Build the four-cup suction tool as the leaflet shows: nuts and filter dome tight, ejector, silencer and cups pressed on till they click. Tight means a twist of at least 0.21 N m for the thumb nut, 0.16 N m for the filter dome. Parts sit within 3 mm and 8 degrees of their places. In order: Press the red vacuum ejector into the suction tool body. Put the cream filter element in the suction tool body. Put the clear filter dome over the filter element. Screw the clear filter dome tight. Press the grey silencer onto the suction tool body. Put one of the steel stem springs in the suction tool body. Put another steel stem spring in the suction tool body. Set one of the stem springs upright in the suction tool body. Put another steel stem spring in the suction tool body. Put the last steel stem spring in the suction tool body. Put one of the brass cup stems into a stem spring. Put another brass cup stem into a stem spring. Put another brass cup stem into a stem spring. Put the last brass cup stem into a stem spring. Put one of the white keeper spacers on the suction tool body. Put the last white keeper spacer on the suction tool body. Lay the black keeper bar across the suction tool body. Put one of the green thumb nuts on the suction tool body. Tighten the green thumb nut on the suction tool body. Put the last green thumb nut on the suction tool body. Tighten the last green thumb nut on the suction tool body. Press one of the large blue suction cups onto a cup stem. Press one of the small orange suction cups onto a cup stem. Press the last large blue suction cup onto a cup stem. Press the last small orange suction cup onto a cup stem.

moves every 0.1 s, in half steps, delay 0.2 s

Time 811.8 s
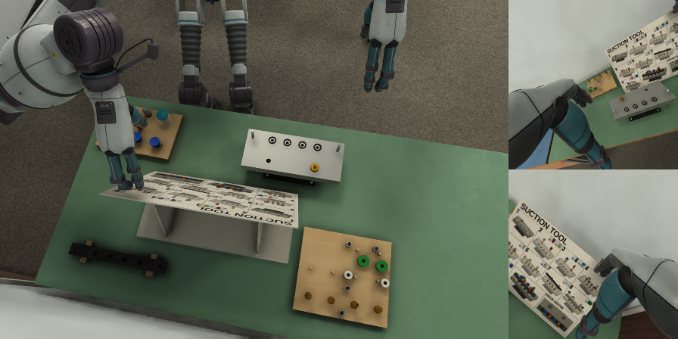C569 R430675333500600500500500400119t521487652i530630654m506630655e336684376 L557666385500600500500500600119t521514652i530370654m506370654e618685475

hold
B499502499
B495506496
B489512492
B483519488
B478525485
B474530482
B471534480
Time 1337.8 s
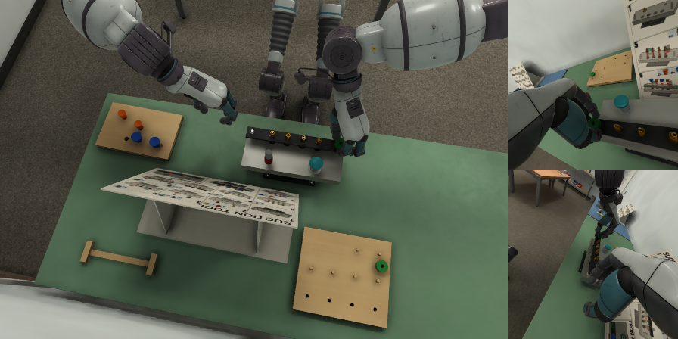C569 R465705374500600500594500465040t522528653i534589654m509588655e368659466 L548713355501600501466500594020t522463653i534423654m508422655e649624391

L500502498500552502500t499487496e561530533
L500502498500552502500e560532536
L500502500500552502500e558532536
L500502500500552502500e553532535
L500502500500552502500e549532532
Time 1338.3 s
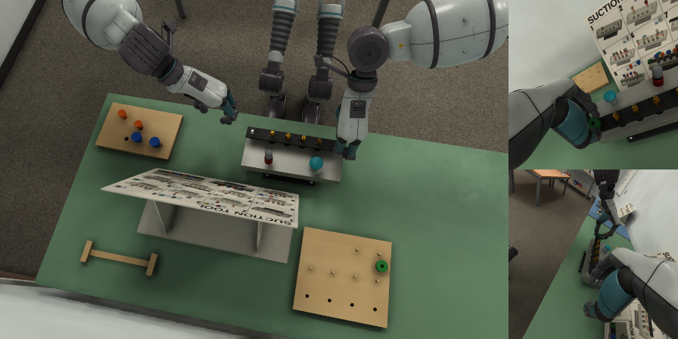C569 R465705374500600500594500465040t522528653i534589654m509588655e368660466 L548713355501600500511500599020t521463653i533423654m508422655e663631399

L500502498500552502500
L500500498502552502500
L500500498502552502500
L500500498500552502500
L500500498500552502500e523524516
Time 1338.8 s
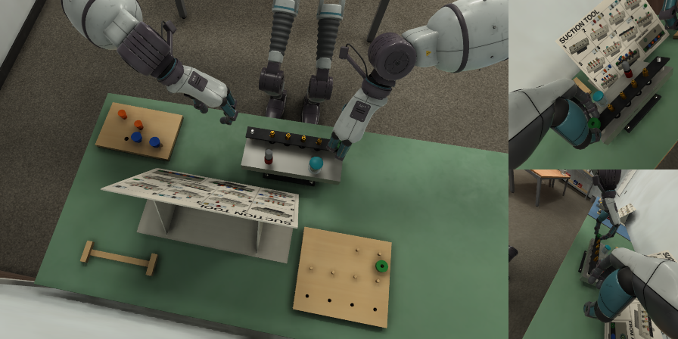C569 R465705374500600500594500465040t522528653i534589654m509588655e368660466 L548713355501600500554499584020t521463653i533423654m508422655e673637406

L500500498502552502500e518524509
L500500498502552502500
L500500498502552502500
L500502500502552502500
L500502500502552502500
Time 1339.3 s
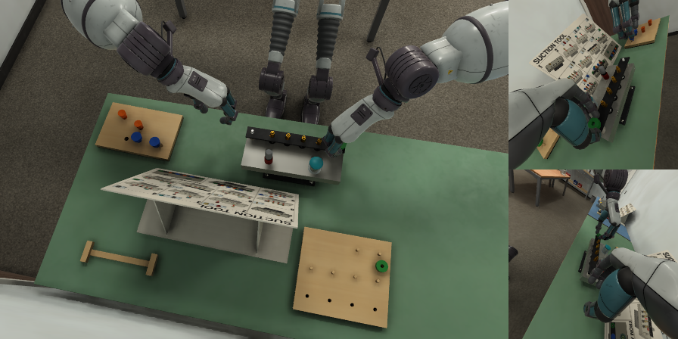C569 R465705374500600500594500465040t522528653i534589654m509588655e368660466 L548713355501600499585500552020t521463653i533423654m508423655e676642408

L498502500502552500500
L498502500502552500500
L498502500502552500500
L500500500502552500500e482524471
L500500500502552500500
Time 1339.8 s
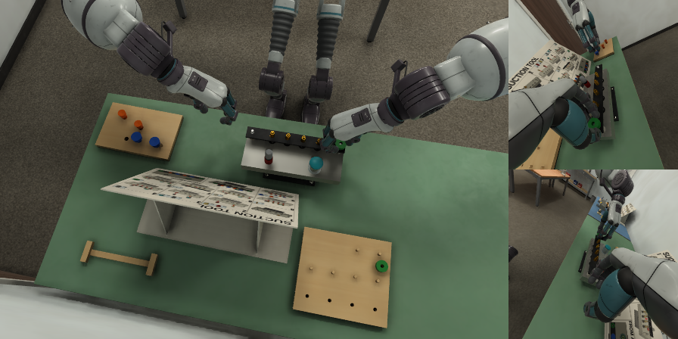C569 R465705374500600500594500465040t522528653i534589654m509588655e368660466 L548713355500600500600500510020t521463653i533423654m508422655e674646404

L498500500502552500500
L498500500502552500500
L498500500502552498500
L498500500502552498500
L498500500502552498500
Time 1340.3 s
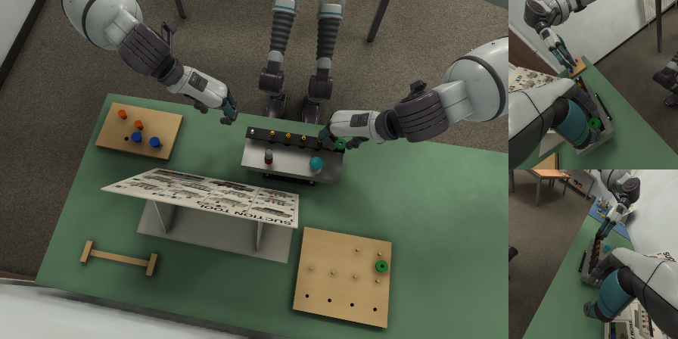C569 R465705374500600500594500465040t522528653i534589654m509588655e368659466 L548713355499600500594501465020t521463653i534423654m508422655e667650396

L498500500502552498500
L498500500500552498500e456510461
L498500500500552498500e456510463
L498500500502552498500e453502464
L498500500502552498500e451496466
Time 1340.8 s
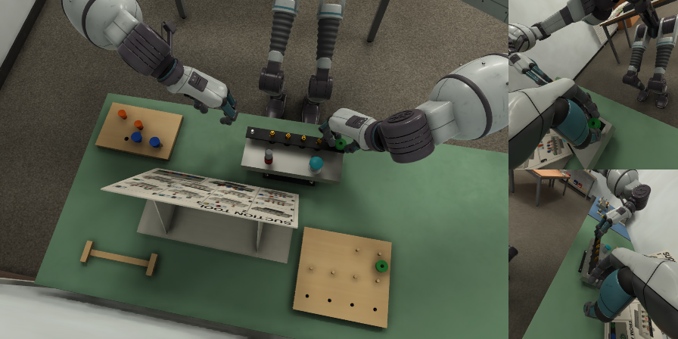C569 R465705374500600500594500465040t522528653i534589654m509588655e368659466 L548713355499600500569500428020t521463653i534423654m508422655e658652387

Re500502500 L498500500500554498500e453498468
L498500500500554498500
L498500500500552498500
L498500502499552496500
L498500500499552496500
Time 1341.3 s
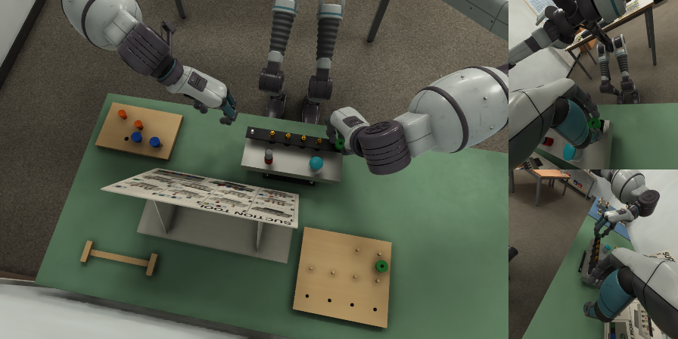C569 R465704374500600500594500465040t522528653i534589654m509588655e368659466 L548713355499600500531501405020t522463653i534423654m508422655e647652380

L498500500499552496500
L500500502500552498500
L500500502500552498500e462502481
L500500502500548498500
L498500502499540496500
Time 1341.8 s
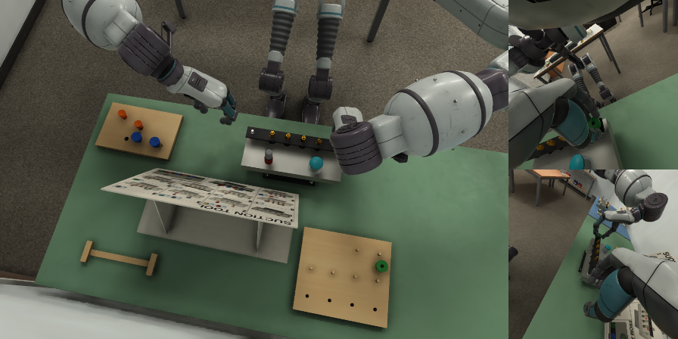C569 R465705374500600500594500465040t522528653i534589654m509588655e368660466 L548713355499600500486500401020t521463653i534423654m508422655e638651375

L498500502499530496500
L500500502500522498500e481482495
L500500502
L500500502498504498500
L500500502
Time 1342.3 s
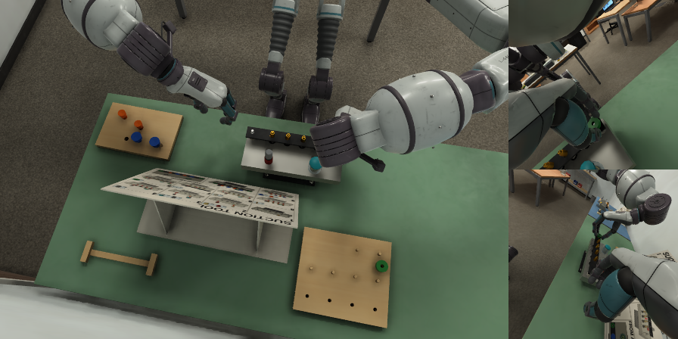C569 R465705374500600500594500465040t522528653i534589654m509588655e368660466 L548713355499600501459501409020t521463653i534423654m508423655e633649373

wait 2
Lt500493498i499503499m500503498
Lt500499500i500501500m500501500
Lt500501500i500499500m500499500
hold
Lt500500499i500498500m500499500
Lt500501500m500498500
Lt500503500i500496500m500496500
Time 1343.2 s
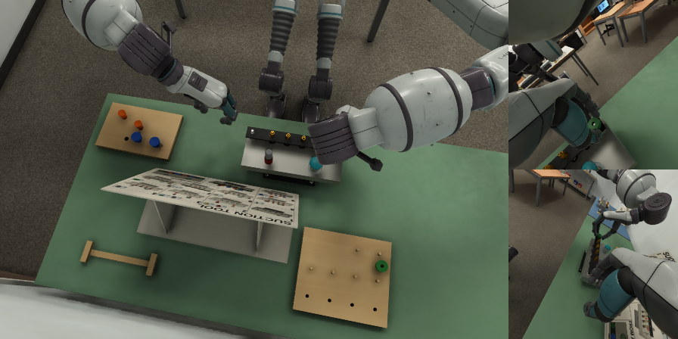C569 R465705374500600500594500465040t522528653i534589654m509588655e368660466 L548713355500600500458500409024t522466653i534421654m508421655e633648373

Li500497500
hold
Li500498500m500498500
Lt500499500
L500502500
L500502500500496500500i500499500
L500502500500486500500m501500500
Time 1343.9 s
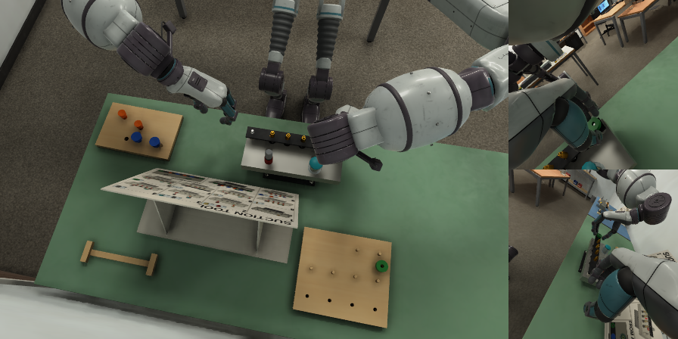C569 R465705374500600500594500465040t522528653i534589654m509588655e368660466 L548713355500600500459500409030t522468653i534417654m508416655e633648373

L502500500500470500500
L502500500500454500500t500501500
L502500500500438500500
L500500500500422500500
L500500500500412502500e567510534
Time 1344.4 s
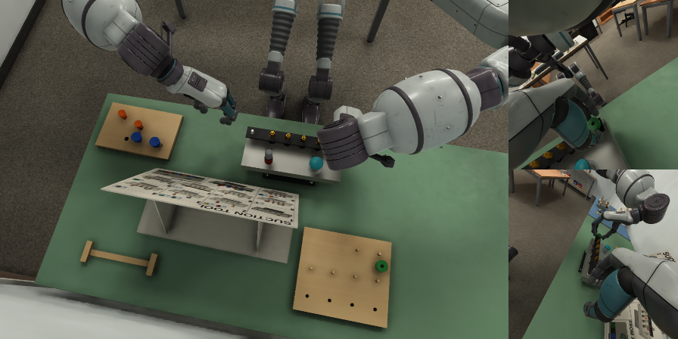C569 R465705374500600500594500465040t522528653i534589654m509588655e368660466 L548713355501600500487500401031t522468653i534416654m509416655e637648375

Re500494502 L500498500500410502500
L502498500500410502500
L502498500500410502500
L500500502498408502500
L500500502498408502500
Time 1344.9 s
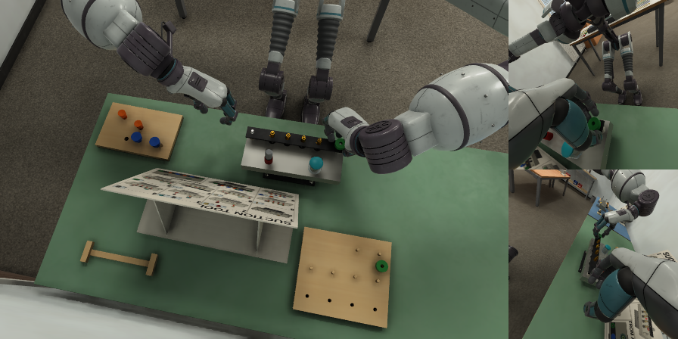C569 R465705374500600500594500465040t522528653i534589654m509588655e368659466 L548713355502600500560499420031t522468653i534416654m509416655e654649385

L500498502499410504500
L502500500499410504500e569494564
L500500500498412502500e560490560
L500500502498416502500
L498500502498420502500
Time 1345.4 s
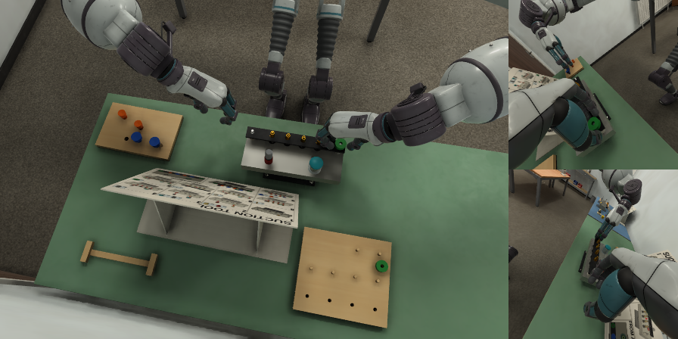C569 R465704374500600500594500465040t522528653i534589654m509588655e368658466 L548713355501600501599499485031t522468653i534416654m509417655e670646400

L498498502496426503500
L498498502496432501500
L500500502498436500500e506468521
L500500502498436500500e498472513
L500500500498436500500e496492503
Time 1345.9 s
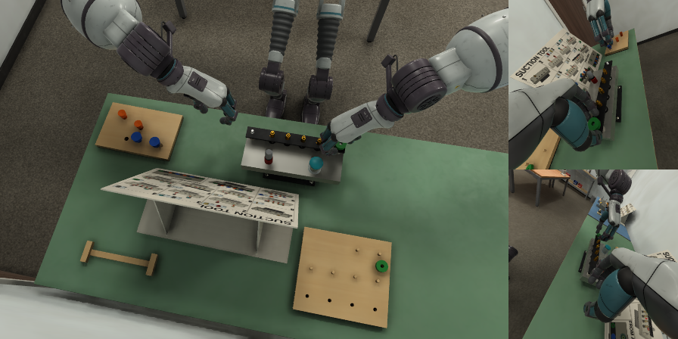C569 R465705374500600500594500465040t522528653i534589654m509588655e368658466 L548713355500600501589499546031t522468653i534416654m509417655e675637408

L500500500498432498500e493512487
L500500500498426498500e481508475
L500500500498418498500e461482465
L498500500498414498500e441460454
L496500501498410498500e421450446
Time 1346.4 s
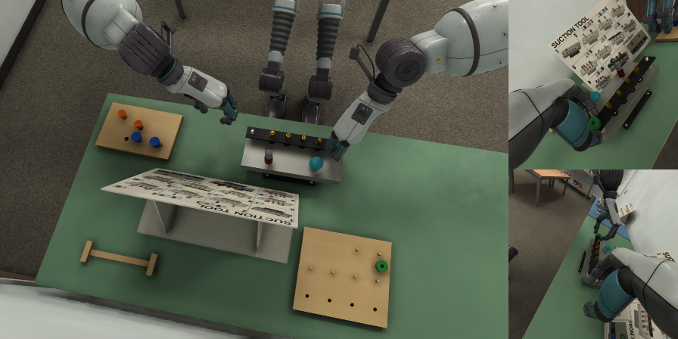C569 R465705374500600500594500465040t522528653i534589654m509588655e368659466 L548713355500600501545499589031t522468653i534416654m509417655e671636405

L496500501497410496500e405446440
L498502500499410496500e397448438
L498498500499410496500e391452441
L500500500499408496500e390460445
L500502502499408496500e393472451
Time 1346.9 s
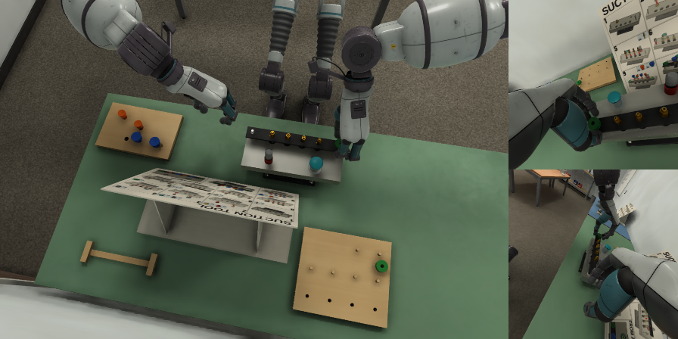C569 R465704374500600500594500465040t522528653i534589654m509588655e368658466 L548713355498600501470499595031t522468653i534416654m509417655e651624392

L498498498501414496500e404478457
L498500500501424496500e420486464
L498500500501436496500e436492473
L500500500501454496500e456498482
L500498500501470496500
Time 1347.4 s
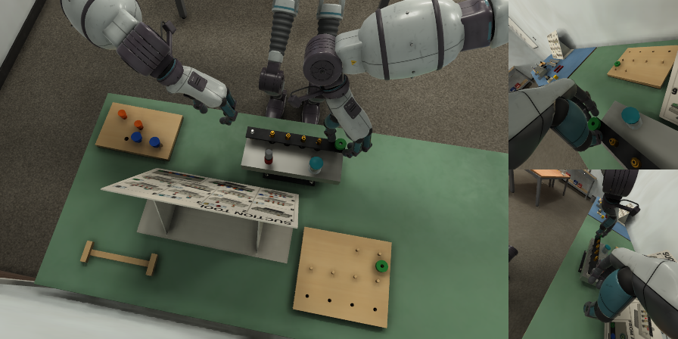C569 R465705374500600500594500465040t522528653i534589654m509588655e368658466 L548713355499600500416499554031t522468653i534416654m509417655e631620383

L500500500500486498500
hold
hold
Lt500498500i500502500m500503500
Lt500496500i500504500m500505500
Li500504500m500506500
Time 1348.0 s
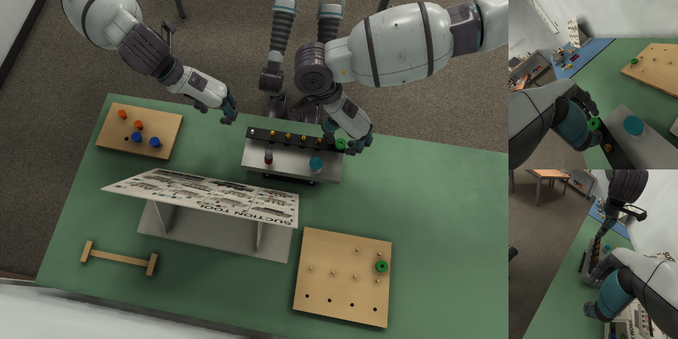C569 R465705374500600500594500465040t522528653i534589654m509588655e368658466 L548713355500600500409500542031t522468653i534416654m509417655e627620381

Lt500496500i500504500m500506500
Lt500502500i500504500m500501499
Li500504500
Li500505500
Lt500497500i499500500m499502500
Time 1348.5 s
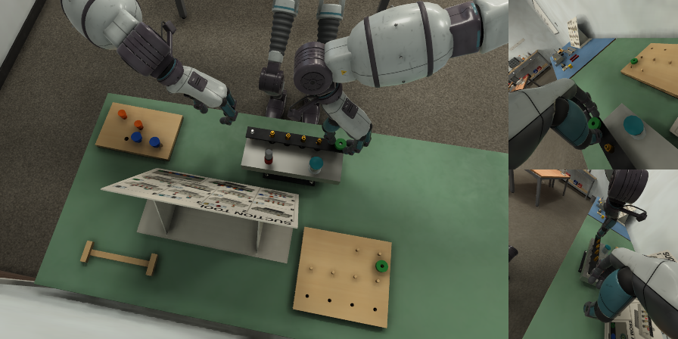C569 R465705374500600500594500465040t522528653i534589654m509588655e368658466 L548713355500600500409500542024t522466653i534422655m510421655e627620381

Lt500492499i499502499m499505499
Lt501487497i499504498m499507498
Lt501490498m500506498
hold
Lt500492498
L500500500
L500500500500504500500
L500500500500510500500
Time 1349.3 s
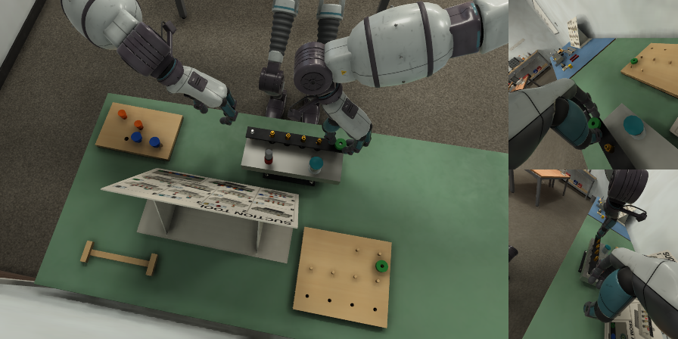C569 R465705374500600500594500465040t522528653i534589654m509588655e368658466 L548713355500600500409500542021t522464653i534423654m509423654e627620381

L500500500500522500500
L500500500500532500500
L500500500500540500500e533506512
L500500500500546500500
L500500500500550502500t500491498
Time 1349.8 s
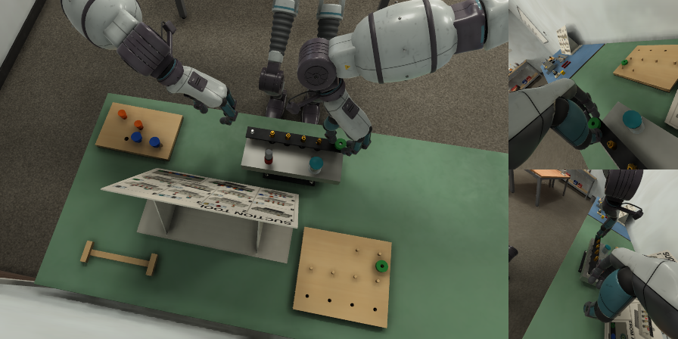C569 R465705374500600500594500465040t522528653i534589654m509588655e368659466 L548713355501600500420500560021t522464653i534423654m509423654e631620383

L500500500500552502500t500489498i499505499m500506498
L500502500500552502500t500490498
L500500500498552500500t500489498e557518524
L500500500498552502500t500488497i499506498m499507497e562524525
L500502500500552502500t500487496m499508497e562526527
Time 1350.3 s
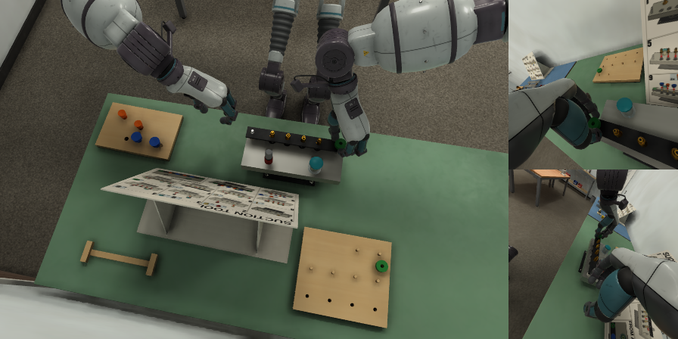C569 R465705374500600500594500465040t522528653i534589654m509588655e368659466 L548713355501600500453500588021t522464653i533424654m509423654e643622389

L500502500500552502500e561524531
L500500500500552502500t501488497i499505499m500507498e561528533
L500500500500552502500t501487497m500507497e562530535
L500500500500552502500e559532534
L500500502500552502500t501488497m500507497
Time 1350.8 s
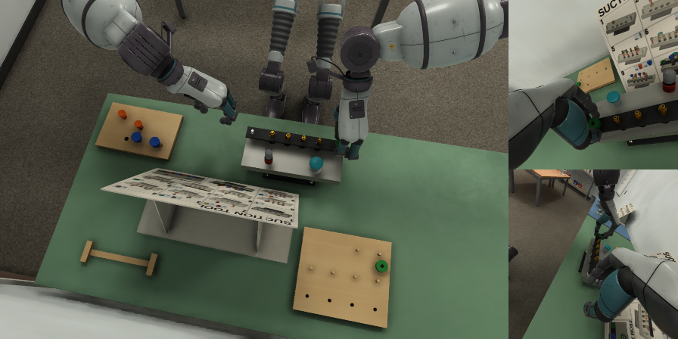C569 R465705374500600500594500465040t522528653i534589654m509588655e368659466 L548713355501600500497500600020t521464653i533424654m509423654e658628396

L500500502500550502500t501487497
L500502502500550502500t500491498i500504499m500506498
L500500500500552502500t500490498
L500500500500552502500t500489497i499505498m500507497e540532529
L500502500502552502500t500487497i499506498m500508497
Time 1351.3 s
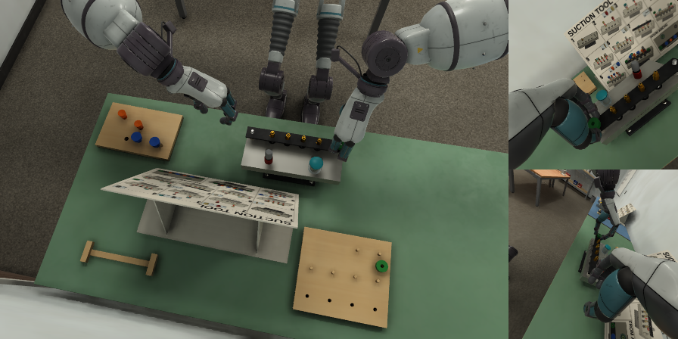C569 R465705374500600500594500465040t522528653i534589654m509588655e368659466 L548713355501600500541500591020t522464653i534424655m509423654e669634404

L500502500502552502500
L500500500500552502500
L500500500500552502500
L500500500502552502500
L500500500502552502500e506522497
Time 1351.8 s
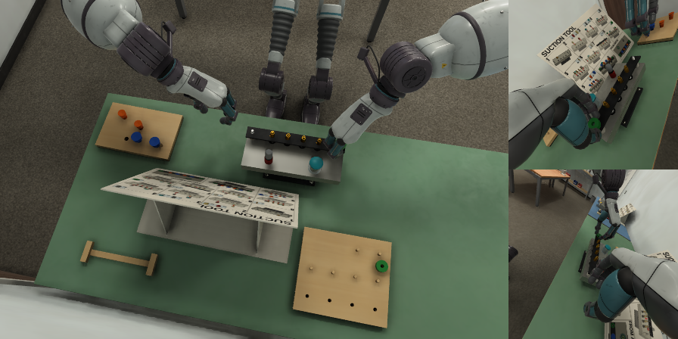C569 R465705374500600500594500465040t522528653i534589654m509588655e368659466 L548713355501600500577500564020t521464653i534424654m509423654e675639408

L500500500500552502500e502526491
L500502500500552500500e497524486
L500502500500552500500e490522481
L500500500502552500500
L500500500502552500500
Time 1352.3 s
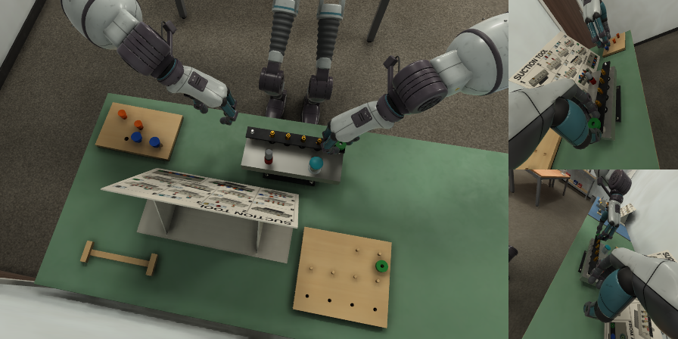C569 R465705374500600500594500465040t522528653i534589654m509588655e368659466 L548713355500600500597500524020t521464653i534424654m509423654e675644406

L500500500502552500500
L500500500500552500500t502487497i499504499m499508497
L500500500500552500500
L500500500500552500500
L500502500502552500500
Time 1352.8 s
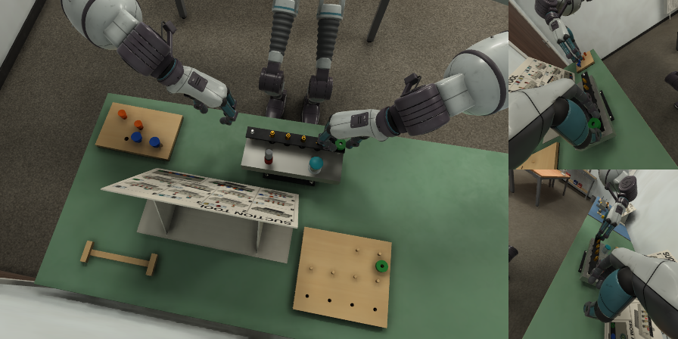C569 R465705374500600500594500465040t522528653i534589654m509588655e368659466 L548713355500600500598500479020t522464653i534424654m509423654e670648399

L500502500502552498500
L500502500502552498500e462512462
L500500500500552498500
L500502500500552500500
L500502500500552498500
